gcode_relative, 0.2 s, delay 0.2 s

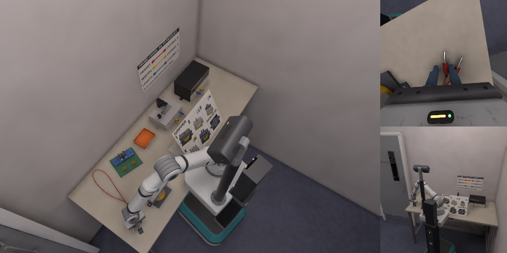R 166 560 13, -5 0 -100, 9 100 0, 26. Base. Camera -223 582 1592, 35 -38 -85, -70 -71 3

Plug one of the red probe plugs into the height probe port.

G91 G1 X-0.4 Y-0.3 Z-0.5 A0.0 B0.0 C0.0 S0.0
